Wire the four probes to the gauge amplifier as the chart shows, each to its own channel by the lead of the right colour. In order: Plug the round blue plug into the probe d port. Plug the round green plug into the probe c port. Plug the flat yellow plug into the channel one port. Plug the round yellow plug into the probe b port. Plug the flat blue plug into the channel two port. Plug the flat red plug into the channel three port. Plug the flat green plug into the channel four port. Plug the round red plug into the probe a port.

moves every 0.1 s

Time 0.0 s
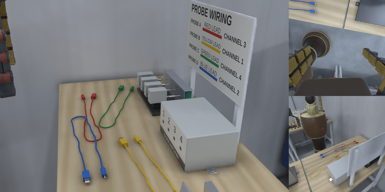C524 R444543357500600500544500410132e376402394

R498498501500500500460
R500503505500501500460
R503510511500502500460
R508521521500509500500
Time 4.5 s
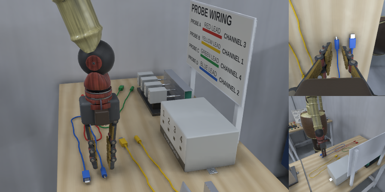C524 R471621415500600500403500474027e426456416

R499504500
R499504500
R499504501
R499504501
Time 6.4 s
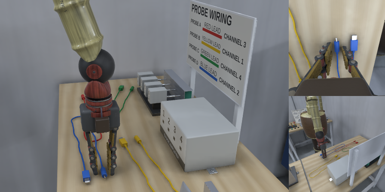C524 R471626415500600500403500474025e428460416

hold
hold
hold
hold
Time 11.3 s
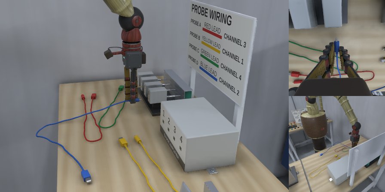C524 R488614500500600499523500403012e423468466

R502499501
R503499502
R504499503
R504498503
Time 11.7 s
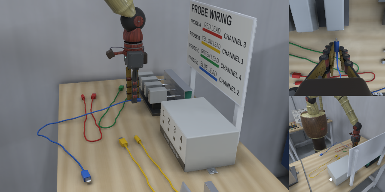C524 R490614501500600499523499403012e424469466

R504497501
R504497500
R504498499
R505499500
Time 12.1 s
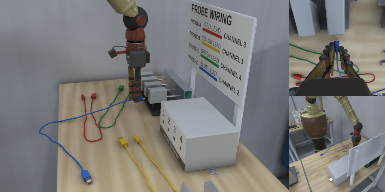C524 R492614502500600499523499403012e424470466

R505499500
R505498500
R505497500
R504498500
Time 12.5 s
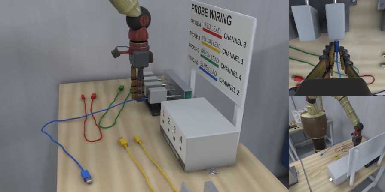C524 R494614502500600499523500403012e425472466

R504498500
R505498500
R505498501
R506498501
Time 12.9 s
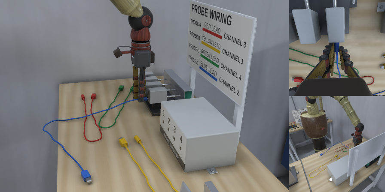C524 R496614503499600499523499403012e426474467

R507497501
R509497501
R509497502
R510497502501500498500
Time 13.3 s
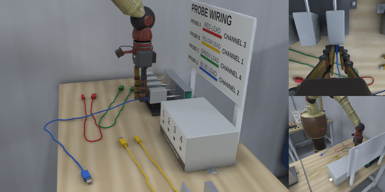C524 R497614503499600499523499403012e427476467

R510496502
R509496502
R511496502
R513496503
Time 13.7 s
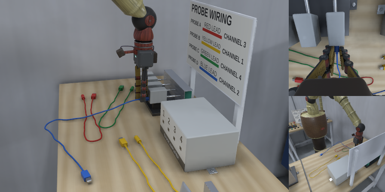C524 R497614503498600499523499403012e427478467

R500499499500500500500
R500498499501500498500
hold
hold
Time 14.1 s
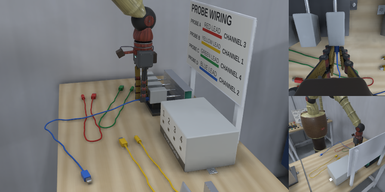C524 R497614503498600499523500403012e427476467

hold
hold
R499497499501501498500
R497497499
hold
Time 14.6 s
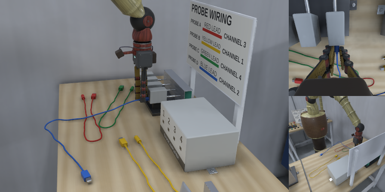C524 R497614503500600500523500403012e426475466

hold
R497496498500500500515
hold
hold
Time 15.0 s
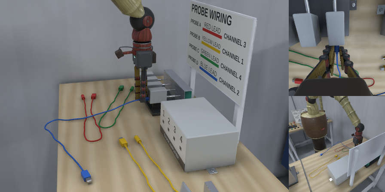C524 R497614503500600500522500403012e426474466

hold
hold
R499497499
hold
